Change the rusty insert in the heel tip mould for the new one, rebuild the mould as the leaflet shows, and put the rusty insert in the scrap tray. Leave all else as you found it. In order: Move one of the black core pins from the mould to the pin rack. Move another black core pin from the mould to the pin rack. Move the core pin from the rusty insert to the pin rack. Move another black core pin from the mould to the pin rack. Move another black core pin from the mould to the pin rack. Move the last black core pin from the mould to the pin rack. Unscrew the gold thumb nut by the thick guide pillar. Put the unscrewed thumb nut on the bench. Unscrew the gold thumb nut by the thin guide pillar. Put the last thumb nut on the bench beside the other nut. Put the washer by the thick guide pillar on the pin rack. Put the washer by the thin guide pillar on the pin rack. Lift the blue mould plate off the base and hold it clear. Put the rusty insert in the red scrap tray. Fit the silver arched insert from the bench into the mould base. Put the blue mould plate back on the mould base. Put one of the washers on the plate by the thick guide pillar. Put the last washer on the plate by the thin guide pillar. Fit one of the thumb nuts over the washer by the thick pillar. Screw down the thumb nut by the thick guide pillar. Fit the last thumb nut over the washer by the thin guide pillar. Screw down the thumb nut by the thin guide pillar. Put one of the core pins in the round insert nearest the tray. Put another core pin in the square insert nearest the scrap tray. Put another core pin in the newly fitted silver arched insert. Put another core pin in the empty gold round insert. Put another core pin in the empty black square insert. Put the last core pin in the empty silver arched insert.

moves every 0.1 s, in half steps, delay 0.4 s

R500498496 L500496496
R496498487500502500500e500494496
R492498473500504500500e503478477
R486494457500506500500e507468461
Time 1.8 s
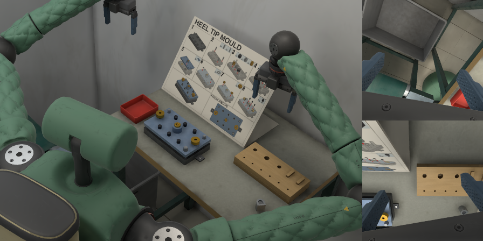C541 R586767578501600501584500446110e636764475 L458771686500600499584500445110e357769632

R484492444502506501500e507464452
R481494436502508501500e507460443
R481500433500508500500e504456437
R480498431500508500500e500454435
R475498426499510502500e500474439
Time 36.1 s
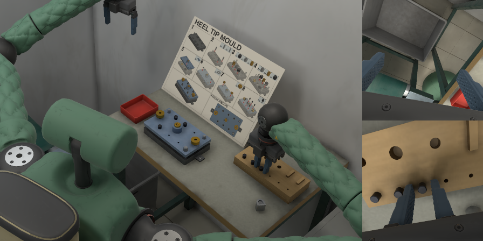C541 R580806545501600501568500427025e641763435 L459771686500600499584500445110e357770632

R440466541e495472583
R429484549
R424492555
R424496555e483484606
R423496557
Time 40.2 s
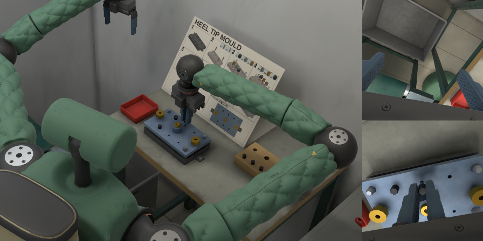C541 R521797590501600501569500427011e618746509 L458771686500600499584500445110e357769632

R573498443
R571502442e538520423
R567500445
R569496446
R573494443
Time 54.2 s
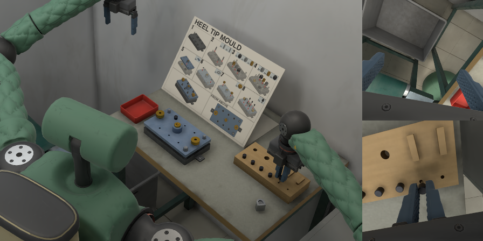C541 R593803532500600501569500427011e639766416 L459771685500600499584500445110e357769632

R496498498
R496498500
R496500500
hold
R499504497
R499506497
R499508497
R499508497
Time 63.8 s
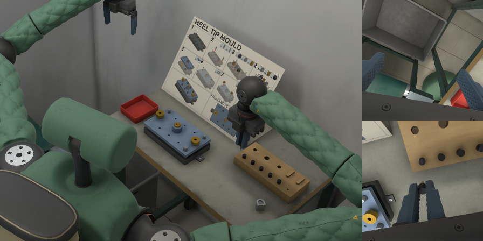C541 R567791552500600501568501427011e640756447 L458771686500600499584500445110e357769632

R576502436
R572508440e491522418
R559520452
R544532462
R524540481
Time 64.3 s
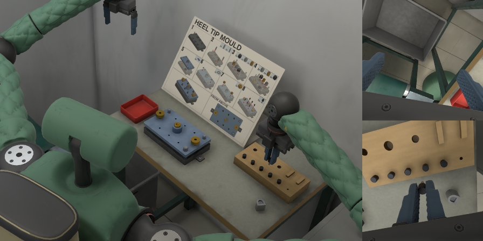C541 R586791537500600501568501427011e640761425 L458771686500600499584500445110e357769632

R507540495
R498528499
R496516498
hold
hold
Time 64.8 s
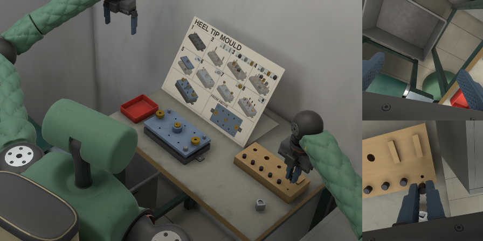C541 R600798526500600501568501427011e637767407 L459771685500600499584500445110e357769632

hold
hold
hold
hold
R496498500
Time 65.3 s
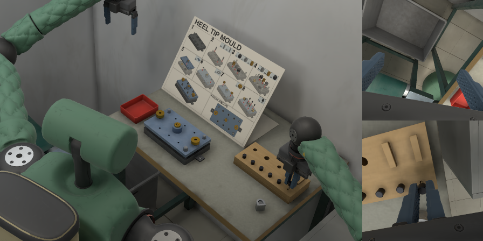C541 R600803526500600501568500427011e637768407 L459771685500600499584500445110e357769632

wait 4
R496496495
R494498495
R496500495
R499502497
R499504497
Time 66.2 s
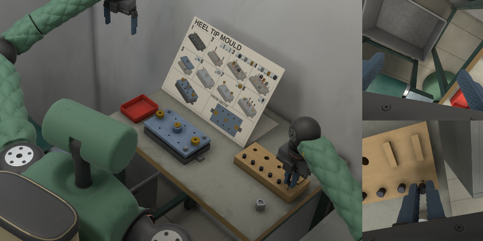C541 R599803526500600501568500427011e637768407 L459771685500600499584500445110e357769632

R499506497
R498506499
R498506499
R499496497500500500500
hold
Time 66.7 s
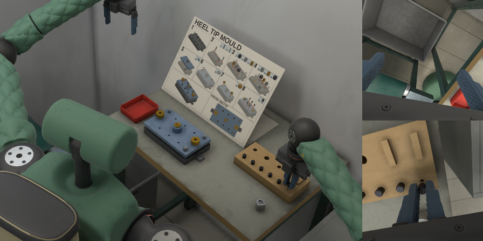C541 R599804525500600501568500427011e637769406 L459771685500600499584500445110e357769632

hold
hold
R498498499
hold
hold
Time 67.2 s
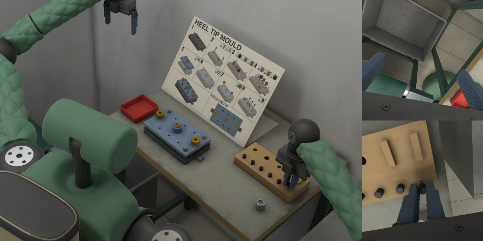C541 R599804526500600501568501427011e637769406 L459771686500600499584500445110e357769632

R498496499
hold
R498498499
R498502499
R496506498
R496508498
R497508496
R499508497
R499506497
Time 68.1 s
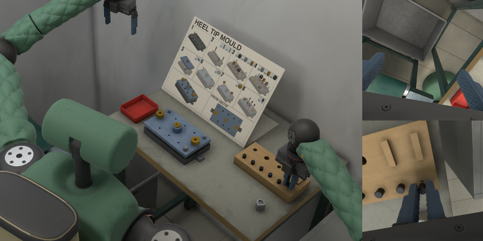C541 R599805526501600501568500427011e637769406 L459771685500600499584500445110e357769632

R498504499
hold
hold
hold
R499498497500500500515
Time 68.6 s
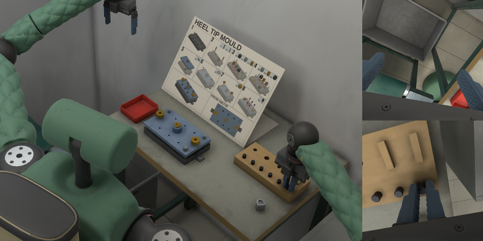C541 R599807526501600501568501427011e637770406 L459771685500600499584500445110e357769632

hold
hold
hold
hold
hold
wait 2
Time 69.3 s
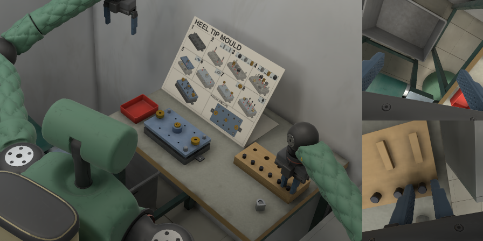C541 R599807526501600501568500427026e637770406 L459771685500600499584500445110e357769632

R498490499
R498482499
R498468499
R496456500
R482448509
R463448519500500500517
R442464533e510474571
R427482541
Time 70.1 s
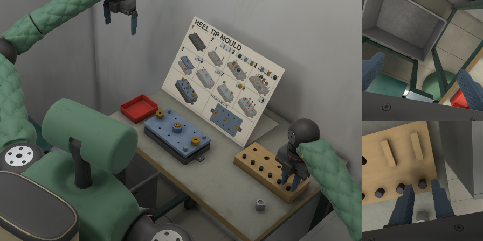C541 R599803526501600501568501427026e637769407 L459771685500600499584500445110e357769632

R416492544
R413494545
R415498546e505478602
R421498544
R423498543
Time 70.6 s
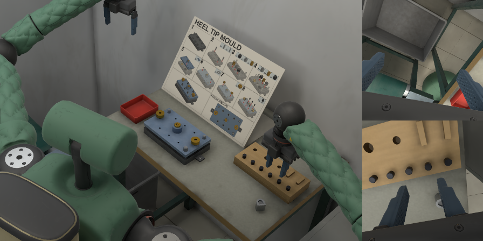C541 R583794535501600501568500427043e640762424 L459771686500600499584500445110e358770632

R424498542500498500500e491484599
R423496543
R421496544
R422496541e482484599
R423498539
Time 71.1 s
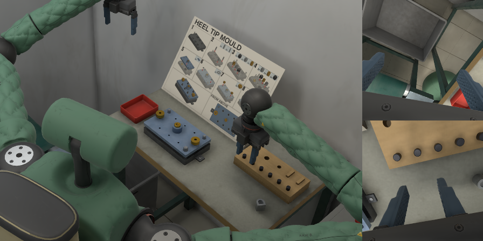C541 R562794547501600501568500427043e640757449 L458771686500600499584500445110e357770632

R424498542
R424502546e469490599
R429508544
R438516537
R459526522
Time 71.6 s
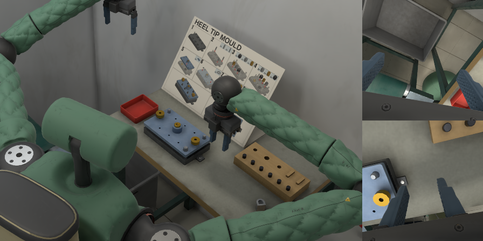C541 R544794558501600501569500427043e636752470 L458771686500600499584500445110e357769632

R482534509
R496530500e498518512
R499518497
R499506497
hold
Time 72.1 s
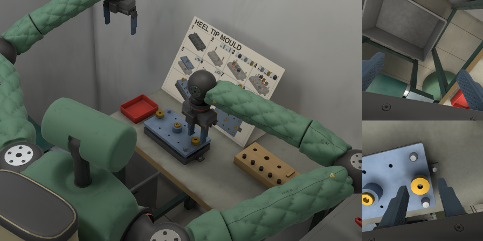C541 R528799568501600500569499427043e629750491 L458771686500600499584500445110e357769632

hold
hold
hold
hold
R502498496
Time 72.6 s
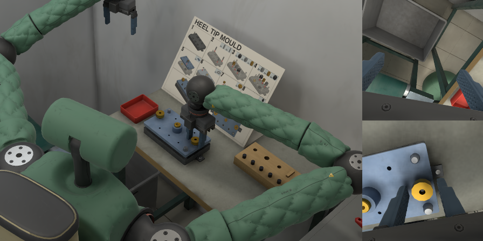C541 R528803568501600501569500427043e629752492 L458771686500600499584500445110e357769632

R503498495
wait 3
R496498500500500500493
R495500502
hold
hold
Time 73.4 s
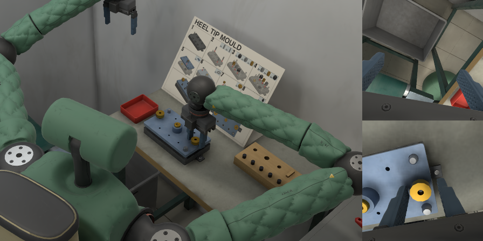C541 R528803568501600501569500427043e629752492 L458771686500600499584500445110e357769632

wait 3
R499496497500500500492
hold
hold
R499498497502500501492
hold
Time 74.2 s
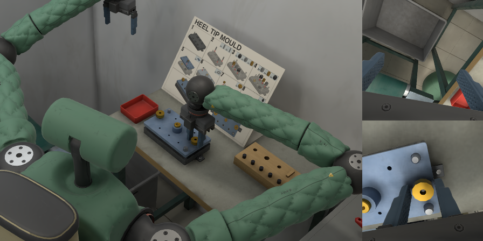C541 R528803568501600501569500427036e628752493 L458771686500600499584500445110e357769632

hold
hold
R501498498
R501498498500500500500
hold
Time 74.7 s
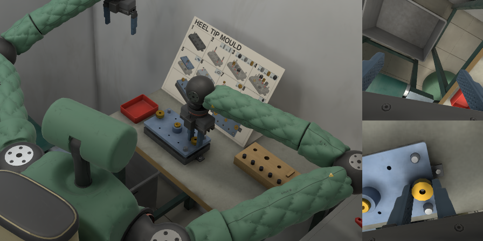C541 R528803568501600501569500427029e628752493 L458771686500600499584500445110e357769632

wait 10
R502498496500492500500
R502498496500480500500
R500498496500472500500
R499498497500468500500
R499498497500468500500
R499498497500468500500
R501496498500468500500
R502496496500468500500
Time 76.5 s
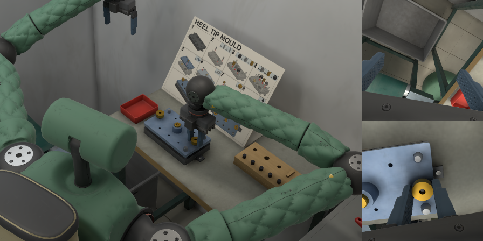C541 R528803568501600501578500438029e629754493 L458771686500600499584500445110e357769632

R501496498500468500500
R501496498500468500500
R499496497500468500500
R499496497500468500500
R499496497500468500500
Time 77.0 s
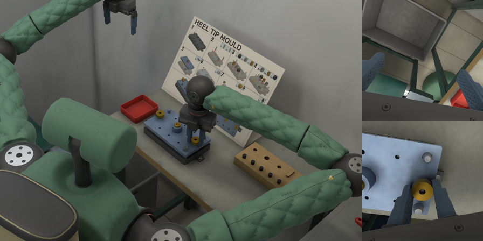C541 R528803568501600501593500463029e629757493 L458771686500600499584500445110e357769632

R500496496500468500500
R502496496500468500500
R502496496500468500500
R501496498500468500500
R499496497500468500500
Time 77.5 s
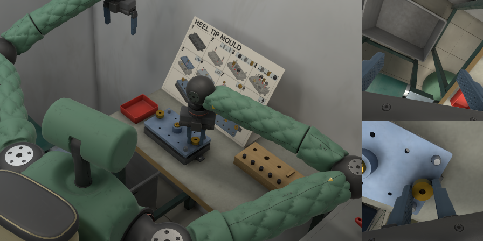C541 R528803568500600501600500492029e629759494 L458771686500600499584500445110e357769632

R499496497500476500500
R499496497500488500500
hold
hold
R499498497500500500516
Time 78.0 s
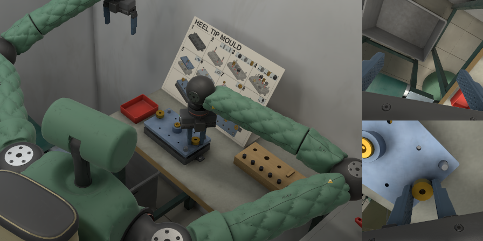C541 R528803568500600501598500520029e629762495 L458771686500600499584500445110e357769632

hold
hold
hold
hold
hold
hold
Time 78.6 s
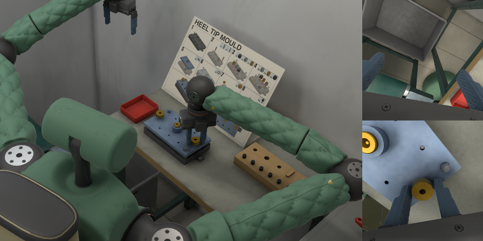C541 R528803568500600501597500523045e629762495 L458771686500600499584500445110e357769632

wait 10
R502496496500514500500
R501496498500538500500
R501498498500556500500
R501498498502564501500
R501496498502564501500
R501496498500562500500
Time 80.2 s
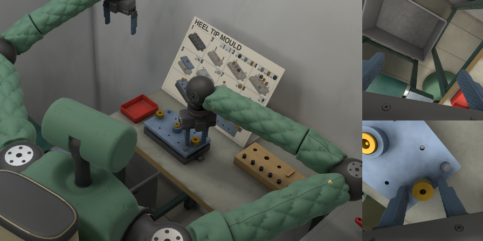C541 R528803568500600501599500516045e629761495 L458771686500600499584500445110e357769632

R499498497500562500500
R499498497500562500500
R499498497500562500500
R501498498500562500500
R502496496502562501500
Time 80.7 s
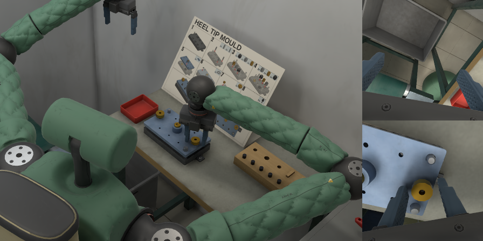C541 R528803568501600501591500459045e629759494 L458771686500600499584500445110e357769632

R502496496502562501500
R499496497500562500500
R498498499500564500500
R498498499500564500500
R501498498500562500500
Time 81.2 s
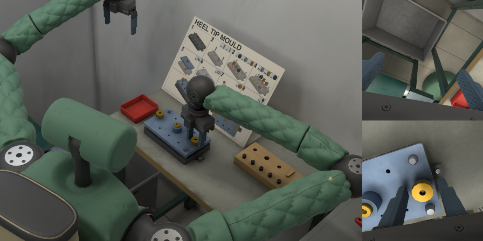C541 R528803568501600501554500416045e629757493 L458771686500600499584500445110e357769632

R502498496500562500500
R502498496502562501500
R501496498502562501500
R499496497500562500500
R499498497500562500500
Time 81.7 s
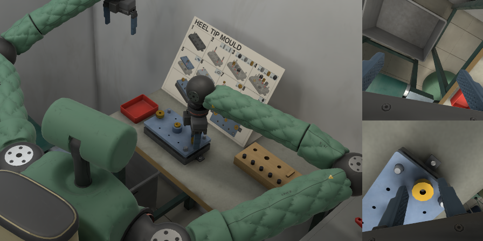C541 R528803568501600500499500400045e629754493 L458771686500600499584500445110e357769632

R499498497500564500500
R501498498500562500500
R499496497500562500500
R499496497500564500500
R499498497500562500500
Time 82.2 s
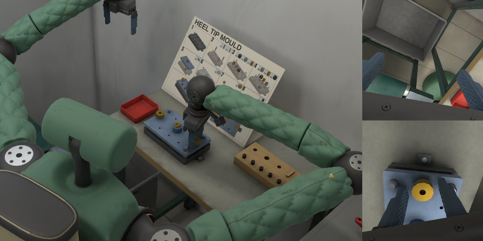C541 R528803568501600500444500417045e629752492 L458771686500600499584500445110e357769632

R502498496500564500500
R502498496501548498500
R501496498501524498500
hold
hold
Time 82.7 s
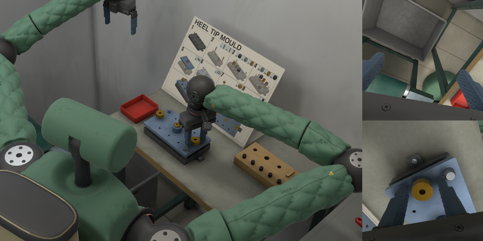C541 R528803568500600499408500461045e628749492 L458771686500600499584500445110e357769632

R500498496
hold
hold
hold
R499498497502500501492
hold
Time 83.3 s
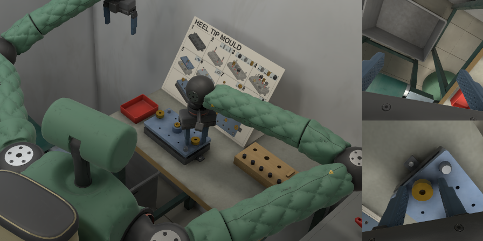C541 R529803568501600499403501477045e628748492 L458771686500600499584500445110e357769632

hold
R501496498500500500492
hold
R499498497500500500492
hold
hold
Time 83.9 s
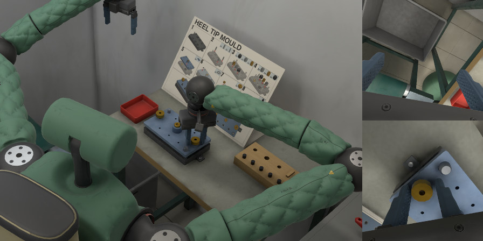C541 R529803568501600499403501477030e628748491 L458771686500600499584500445110e357769632

hold
hold
hold
R501496498
hold
hold
hold
hold
hold
hold
hold
R500496496
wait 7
R501496498
hold
hold
R499496497500484500500
R501496498500452500500
R501496498500428500500
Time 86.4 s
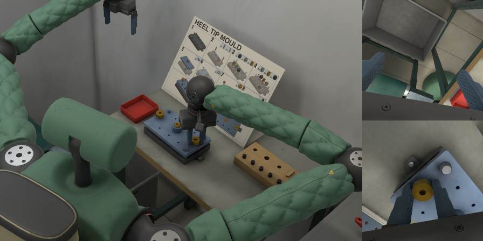C541 R529803568501600499403501477029e628748491 L458771686500600499584500445110e357769632

R501496498500422500500
R500496496500422500500
R500496496500420500500
R500496496500420500500
R501496498500422500500
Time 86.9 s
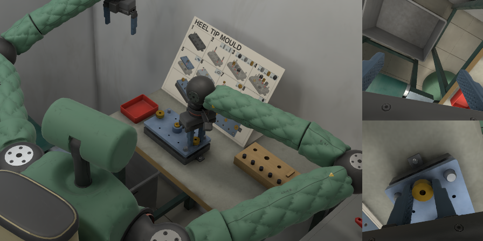C541 R529803568501600500422501437029e629752492 L458771686500600499584500445110e357769632

R501496498498422499500
R501496498500424500500
R501496498500422500500
R501496498500422500500
R501496498500420500500
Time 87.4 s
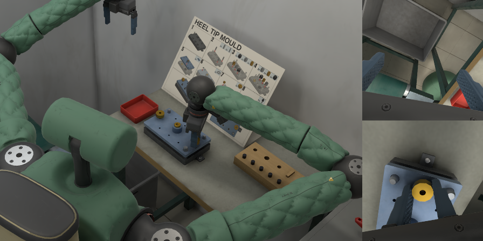C541 R528803568501600500477501403029e629758493 L458771686500600499584500445110e357769632

R499496497500422500500
R499496497500422500500
R499496497500420500500
R502496496500420500500
R502496496500420500500
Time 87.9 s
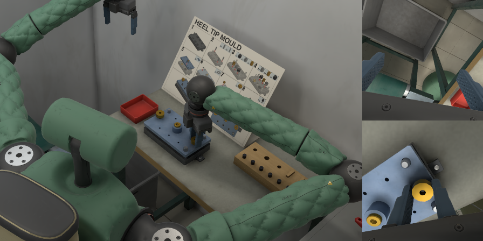C541 R528803568501600501553500415029e629765495 L458771686500600499584500445110e357769632

R502496496501422498500
R499496497501422498500
R499496497500422500500
R499496497498420499500
R499496497498420499500
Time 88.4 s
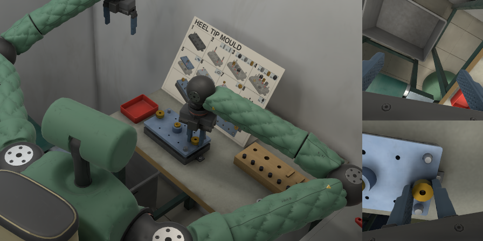C541 R528803568500600501594500466029e629769496 L458771686500600499584500445110e357769632

R499496497500422500500
R499498497500438500500
R499498497500470500500
hold
hold
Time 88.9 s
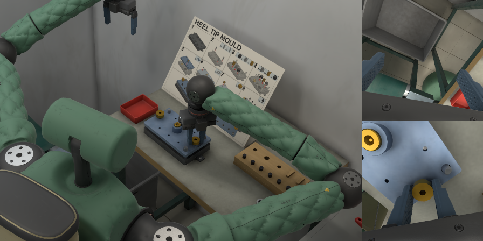C541 R528803568500600501590500543029e628775498 L458771686500600499584500445110e357769632

R501498498500500500500
R499496497
Re501490498
R501498498e499508502
Le510502503
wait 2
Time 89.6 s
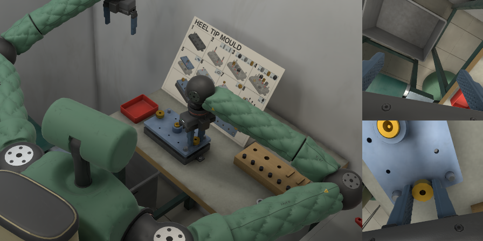C541 R528803568500600501583500555029e628776499 L458771686500600499584500445110e357769632

hold
hold
hold
hold
hold
